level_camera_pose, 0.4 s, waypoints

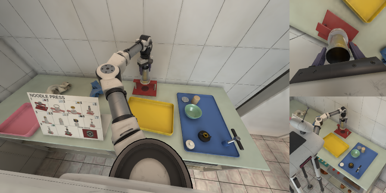R 4 466 646, 0 100 0, -80 0 -60, 71. Base. Camera 1473, 0 77 64, 100 0 0
R501617412500600500420500440071 B500500500

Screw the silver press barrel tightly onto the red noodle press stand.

R501617412500600500478500403071
